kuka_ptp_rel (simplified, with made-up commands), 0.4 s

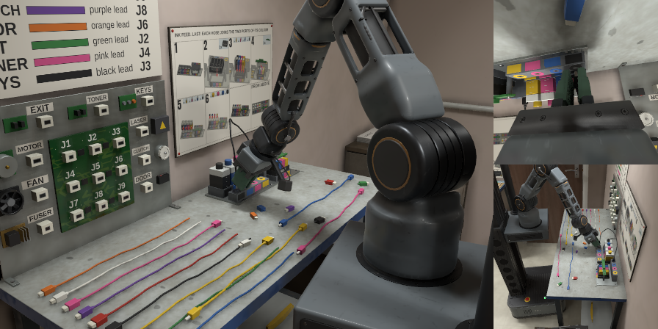R joints 37 33 118 95 15 -119, 480 -258 907, 55 -9 -83, 17 99 0, 11. Torso joints 530. Base. Camera 4 690 1301, 42 -85 -32, -90 -44 0

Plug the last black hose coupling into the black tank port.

PTP_REL {A1 0.49, A2 0.57, A3 1.93, A4 17.72, A5 2.88, A6 -18.24}
GRIP(0.0)
